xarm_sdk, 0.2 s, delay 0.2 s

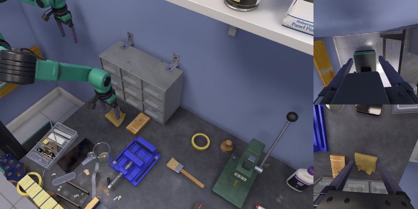R 259 -467 817, 6 0 -100, 1 100 0, 74. L 434 -43 935, 0 0 -100, 0 -100 0, 80. Camera -156 -1008 1704, 51 35 -79, 58 -81 1
right.set_servo_cartesian([259.3, -466.6, 816.7, 179.9, 3.4, 179.5])
right.set_gripper_position(784)
left.set_servo_cartesian([434.3, -43.2, 934.6, -179.9, 0.1, 0.0])
left.set_gripper_position(850)

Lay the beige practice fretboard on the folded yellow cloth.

right.set_servo_cartesian([288.6, -533.9, 810.5, 180.0, 4.0, 179.0])
left.set_servo_cartesian([434.7, -44.0, 934.3, -179.9, 0.1, 0.0])
